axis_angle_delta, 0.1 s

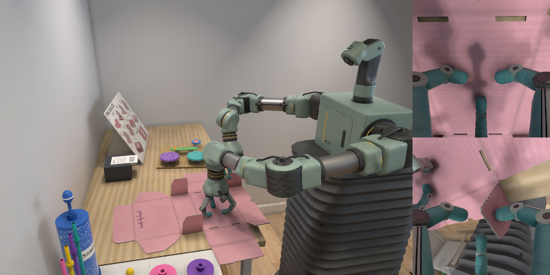R 439 -122 61, -4 41 -91, -82 -53 -20, 44, tips 0 -30 132, 27 15 133, -26 15 132. L 542 9 2, 0 0 -100, 82 57 0, 43, tips 0 30 132, 26 -15 132, -25 -15 132. Base. Camera 726 923 677, -15 -91 -38, -99 17 -1

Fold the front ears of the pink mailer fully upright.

right position: -0.1 2.6 -0.5; rotation: 0.90 0.43 -0.10 0.1; gripper: 4.3; thumb: 0.0 0.0 0.0; index: -0.2 -0.1 -0.1; middle: 0.0 0.0 0.0
left position: 0.0 0.1 -0.5; rotation: 0.84 0.52 0.12 0.2; gripper: 4.5; thumb: 0.0 0.0 0.0; index: 0.1 0.0 0.2; middle: -0.2 0.0 0.2
base: 0.0 0.0 0.0
